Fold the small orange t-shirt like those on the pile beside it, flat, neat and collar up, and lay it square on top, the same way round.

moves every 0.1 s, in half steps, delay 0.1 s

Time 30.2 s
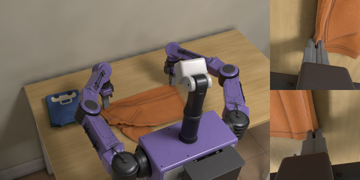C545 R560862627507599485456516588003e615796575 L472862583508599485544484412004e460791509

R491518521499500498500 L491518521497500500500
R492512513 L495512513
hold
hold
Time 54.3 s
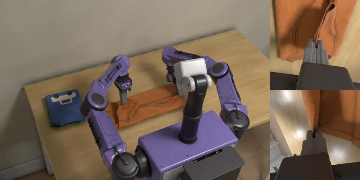C545 R569858602531572438468569565003e605794575 L495850581509598482543479412003e467783511

R498512504e480504499 L494538512496500498500
R498510504 L495538511496500498500
R500510503499500498500 L496534508
R498508501 L497532507497500500500
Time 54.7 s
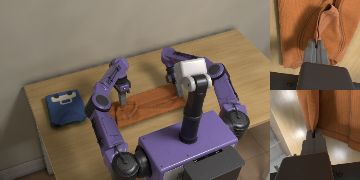C545 R569860603531571437468570564003e602795575 L494857583511597479543476413003e471789514

R498508501 L496528505497500500500
L498520501
L500510500
R500500500 L500502500
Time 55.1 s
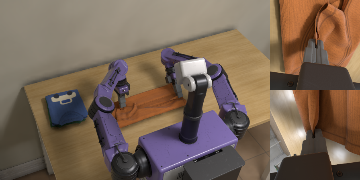C545 R569862603532571437469570564003e600796575 L494862584511597477543474413003e474793515

hold
hold
R500500503500500500514 L500500503500500500515
R498500504501500502515 L496502505500500500517
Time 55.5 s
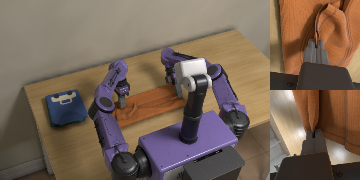C545 R569862603532571437469570564003e600796575 L494862584511597477543475413003e474793516

R497498507 L496502508503500500500
R496498508504500502504 L494502512503500500505
R494496512507500503500 L493498515506500501500
R492496513509500506504 L492498516507500503503
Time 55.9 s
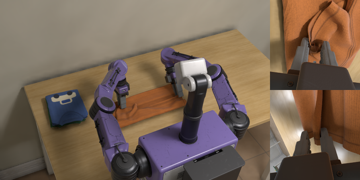C545 R568862604531572438468570564022e599797575 L493862586511597478543476413025e475794516

R493492517512500506500 L491496519509500506500
R491490519516500508504 L491492519512500506503
R491482519523500511500 L491484519512500506500
R491474519528500515504 L490476517513500505503
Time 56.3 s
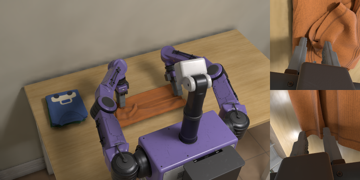C545 R567861607529577443466564569030e601795575 L492862589508598483543481412031e476793516

R492462513533500516500 L492464513513500505500
R495454511534500517505 L495454511515500507505e476466487
R496446505537500518500 L498442504513500508500e474462484
R497440502538500519506 L502434499513500508506e473454480
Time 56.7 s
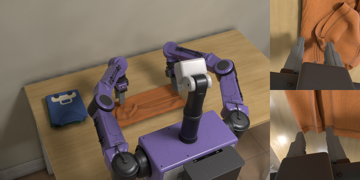C545 R566855610522588458461547579039e612788575 L490857591505599490544489411039e473789515

R498432501538500519500e588468479 L504424492512500506500
R500428500536500519500 L506422488512500506500
R502446499525500514500 L505442489
hold
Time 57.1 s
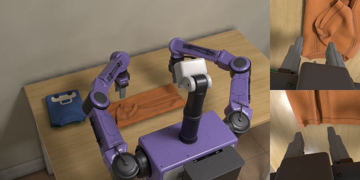C545 R565844610511597479457523587045e626782572 L491844591501600498544498410045e468780511

hold
hold
hold
L505510487504500502490
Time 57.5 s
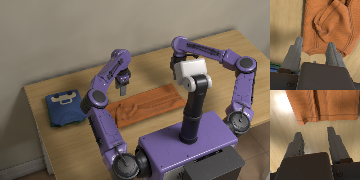C545 R565840610508599485456517588045e630781571 L491841590500600500544500410045e468777510

L510520473507500503480
L513530466510500503500
L513532466511500505492
L513534466511500505500
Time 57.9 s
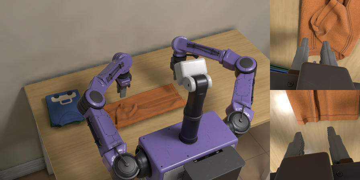C545 R565840610508599485456517588045e630781571 L492843587498600503544503410025e464776507

L513536466509500506493
L512536469510500503500
L512538469511500505500e481498487
L512542469511500505500e481502487
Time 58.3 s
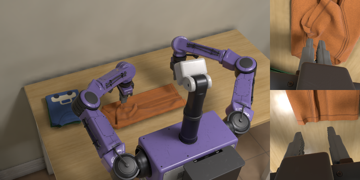C545 R565840610508599485456517588045e630781571 L494850581495599509544510411009e460774504

L512544469512500506491
L511544470511500505500
L508542477509500506500
L504536488
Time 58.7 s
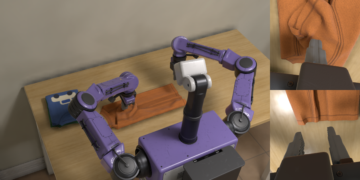C545 R565841610508599485456517588045e630781571 L496857576492598516544518412000e457774502

L500532497
L497524507502500499500
L494518512
L491510519
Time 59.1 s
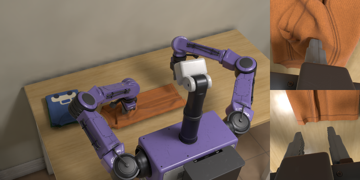C545 R565840610508599485456517588045e630781571 L497863575490598518543521412000e457775502

L489504523
L488500528e505516511
L488500531e505518511
L487500534e508522514
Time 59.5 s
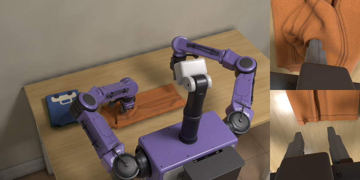C545 R565840610508599485456517588045e630781571 L495864578491598519544521412000e458777504

L487500534
L487500534
L489500533
L492500533
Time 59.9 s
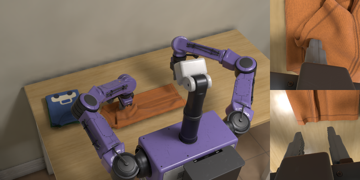C545 R565840610508599485456517588045e630780571 L493864584491598519544521412000e459780506

L492500533
L493500535
L493500532
L492500530
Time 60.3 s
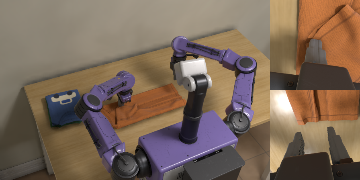C545 R565840610508599485456517588045e630780571 L491864590491598519543521412000e462783508

L491496526500500500514
L492486523496500498508
L491472519493500497503
L494456512489500495500
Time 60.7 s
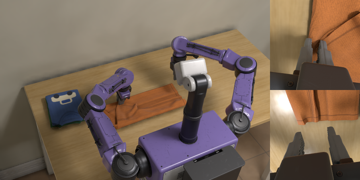C545 R565840610508599485456517588045e630780571 L490864595491598518544520412012e465785511

L496444505485500493526
L502436496484500492500e512492504
L505432487484500492540e508486501
L510424476484500492540e502476496
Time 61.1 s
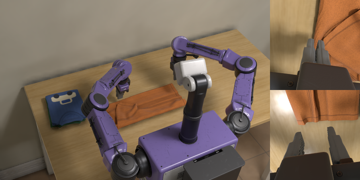C545 R565840610508599485456517588045e630780571 L489855596495599510544511411008e468784512

L512422469484500492511
L510442476488500494500
hold
L501492494
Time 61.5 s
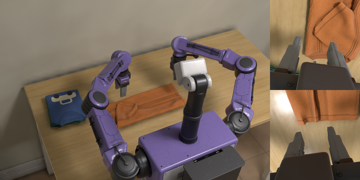C545 R565840610508599485456517588045e630780571 L491843592499600502544502410050e468779511

hold
hold
R497500492502506499504 L507500500500506500504
R496500483503514500503 L516502501500514500503
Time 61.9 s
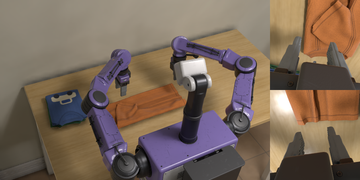C545 R565841610508599485456517588045e630780571 L491842591500600500544500410050e468779511

R493502476504522499500 L524502503500522500500
R492504471504526499500 L527502503500526500500
R490504468504530499500 L531502502500528500500
R487502465504532499504 L534502503500532500500
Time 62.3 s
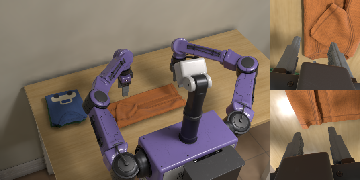C545 R564841607506599486466515593048e631779570 L494842592500600500534500406053e470779512

R487504460504534499500 L537502503500534500500
R487504458504536499505e515498494 L540502504500538500503
R488504455504538499500 L544504503500540500500
R488504455504542499500 L544504503500542500500
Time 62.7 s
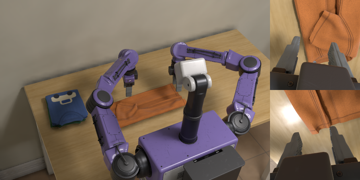C545 R562842600504599488485512598053e634778569 L501842592500600500515500401056e473781513

R485504454504542499500 L547504504500542500500e523516511
R485504452506544498504 L544502503500542500503e523516511
R485504452506544498500 L547504504500544500500e524518510
R485504452506544498500 L545504505500544500500
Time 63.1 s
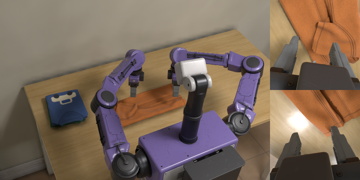C545 R560842593502600491511509599057e636776567 L508843593500600500489500401059e477783515

R486506453504542499500 L547504504500544500500
R486504453506542501503 L545502505501542502500
R486504456506540501500 L544502503502540499500
R486504456504540499500 L544502503502538499504
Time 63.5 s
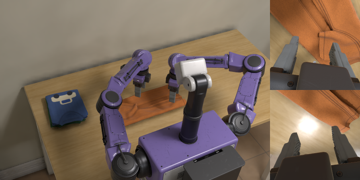C545 R557843584501600494536505593060e636773566 L516844594500600500464500407059e482785517

R487504458504536499500e493486497 L540504504502536499500
R488504462504534499503e493488497 L537504503500536500505
R490502465504532499500e493488497 L532502504500532500500
R491502467504530499500 L531502502500530500500
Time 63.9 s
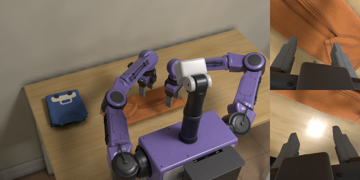C545 R555844577500600497556502583063e636770565 L523844594500600500444500417064e487787518

R492502471504526499500 L527502503500526500500
R493502476503522500500 L524502500500522500500
R496502483 L516500501500514500504
R497500492500506500505
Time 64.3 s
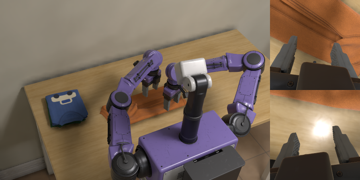C545 R553844572500600500569500572063e634768565 L528845595500600500431500428064e492788519

R499500498 L503500500502502499497
L500500500
R500500500500500500497
hold
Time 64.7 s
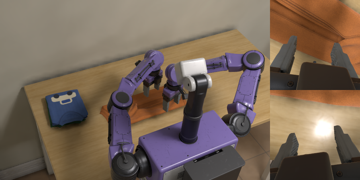C545 R553845571500600500571500570068e634767564 L530845595500600500428500430065e492788519

hold
hold
B504500500
B516500500
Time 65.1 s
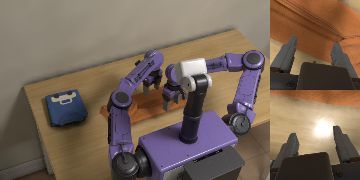C545 R553845571500600500571500570065e634767564 L530845595500600500428501430065e492788519

B532500500
B546500500
B553500500
B553500500
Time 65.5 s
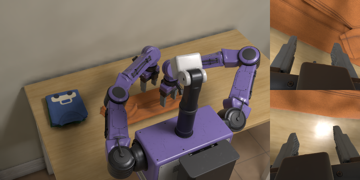C545 R548844581500600501571500570065e628767575 L525844605500600501428501430065e487788530

B547500499
B535500499
B519500500
B505500494
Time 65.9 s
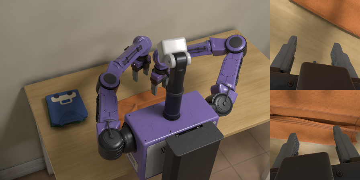C545 R539845599500600500571500570065e620767592 L515845623501600500428501430065e478788547

L503494493501500502500 B499500480
B499500461
R504500499 L506500501 B500500446
R503502505 B500500437
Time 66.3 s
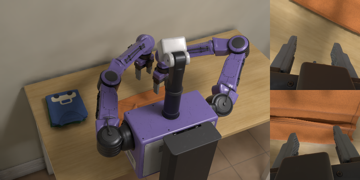C545 R544844600500600501575499566065e625767589 L522844625500600501425501434065e481788552

B500500434
B500500437
B500500446
B500500461
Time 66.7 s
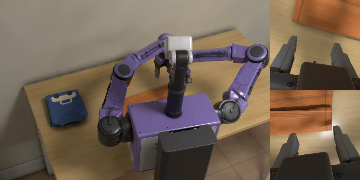C545 R566845599500600500586500551065e642767573 L549845628500600500414500449065e495788563

B500500479
L496500501
R494500499 L493498500
hold
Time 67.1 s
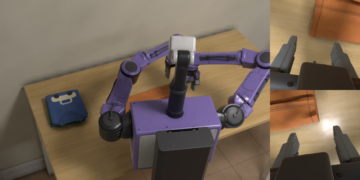C545 R574845597500600500590500544065e649767566 L559845627500600500410500456065e500788567

hold
hold
R500502500500500500495 L500502500500500500496
R500510500 L500510500
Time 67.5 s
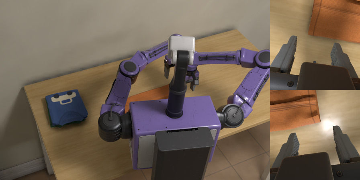C545 R574845597500600500590500544065e648767566 L558845627500600500410500456065e500788567

R497520500500500500496 L497520500500500500496
R498532501498500501500 L498532501498500501500
R497542502498500501496 L498542501500500503495
R497548502500500503500 L500548500
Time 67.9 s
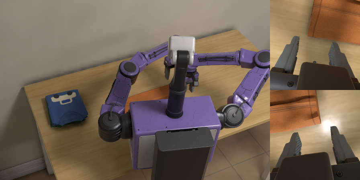C545 R573847597500600500590500545056e648768567 L558847627500600500410500456057e500789567

R496550501500500503495 L500550500500500503496
R496548501500500503500e498526514 L498548501
R496546501500500503496e498526514 L498546501498500501495
R497540502e496524512 L498540501498500501500
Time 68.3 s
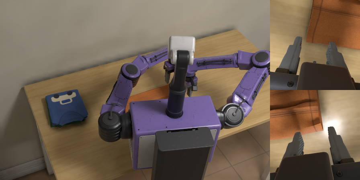C545 R573856598499600499590501545047e646771570 L558856628498600500410498456048e501793567

R497534502 L500534500
R498524501 L499526498
R500518500 L499520498
R499516498 L499516498
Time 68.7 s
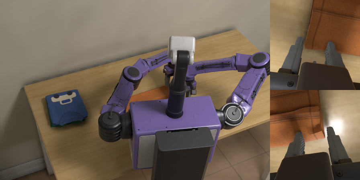C545 R572862598498600499590502544043e646774572 L558862628498600499410498456043e503797567

R499518498 L500516500
R500518500 L500518500
R500518500 L500518500
R500516500 L500516500
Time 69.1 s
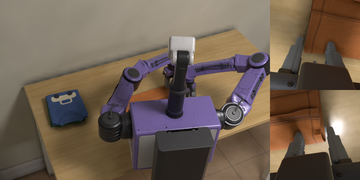C545 R572865598498600499590502544043e645776572 L558865628498600499410498456043e503798567

R500514500 L500514500
hold
hold
hold
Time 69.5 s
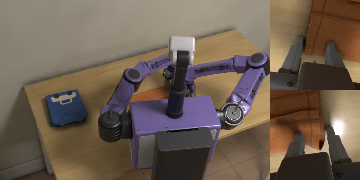C545 R572867598498600499589502545043e645776573 L558867628498600499410498456043e504799567

R499504498498500501495 L498504501500500500496
R496504498499500498490 L497504500500500500491
R496504498499500498500 L496504498
R496504498499500498495 L496504498500500500494
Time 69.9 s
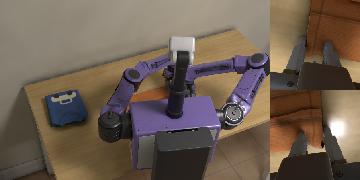C545 R572867598497600499589503544033e645776573 L557867628497600499410497456034e503799567

R496504498 L493504497
R496504498500500500495 L494504499500500500496
R495504496 L493504497
R495506496500500500495 L494504499500500500495
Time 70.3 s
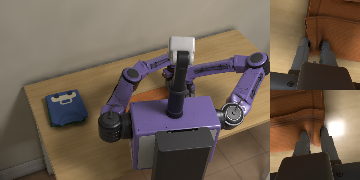C545 R571867597497600499589503544023e644776573 L557867627497600499410497456024e502799567

R493506497 L493504497
R494506499499500498495 L494504499499500498495
R493504497 L492504499
R496506498499500498496 L494504499500500500496
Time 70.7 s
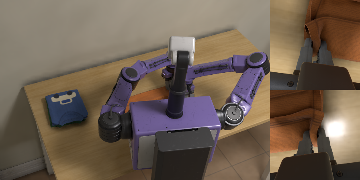C545 R570867597497600499590503544014e643776574 L556867627497600499410497456014e500798568

R495506496 L492504499
R495506496500500500497 L494504499500500500497
R493506497 L492504499
R493506497
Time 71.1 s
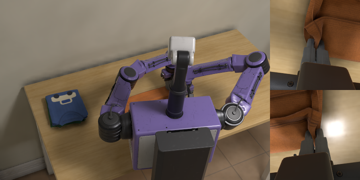C545 R569867596497600499590503544007e642776574 L555867626497600499410497456006e498798568

R493506497 L492504499
R495506496 L492504499
Le490506503
hold
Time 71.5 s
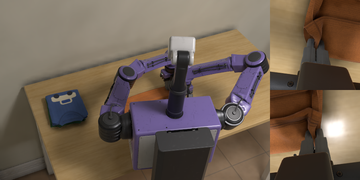C545 R568867596497600499590503544007e642775575 L554867626498600499410497456006e497797568

hold
hold
hold
Re503516505
R496506498e512534506
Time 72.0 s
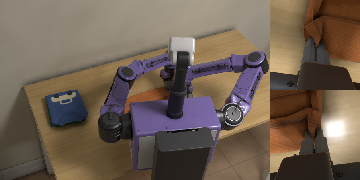C545 R568867596497600499590503544007e642776574 L554867626498600499410498456006e496798568

Re521550505
R499506498e520560503
R502502499e523552498 L498502501
R503494500497500502500e517534496 L498494501498500504500
